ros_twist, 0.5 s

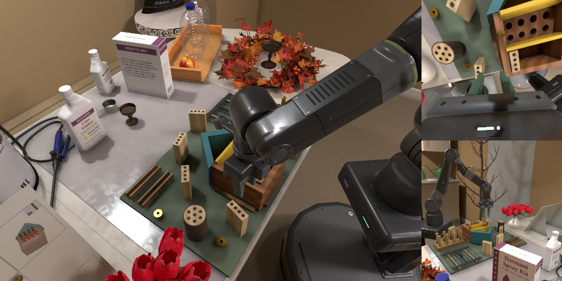R 517 21 155, 0 0 -100, -74 -67 0, 36. Camera 610 354 671, -3 -69 -73, -100 7 -2

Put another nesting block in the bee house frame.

twist: {linear: {x: 0.040, y: 0.060, z: -0.041}, angular: {x: 0.00, y: -0.01, z: -0.19}}
gripper: {position: 0.036}
